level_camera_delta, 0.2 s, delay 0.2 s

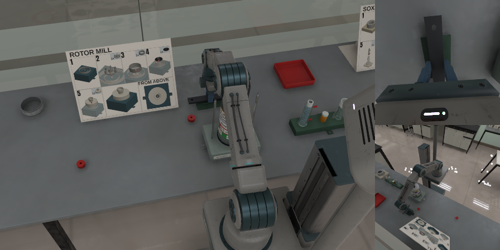R 97 1200 1117, 0 100 1, 21 1 -98, 29. Base. Camera 1238, 0 78 62, 100 0 0

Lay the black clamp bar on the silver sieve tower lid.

R515407459500500500490 B500500500
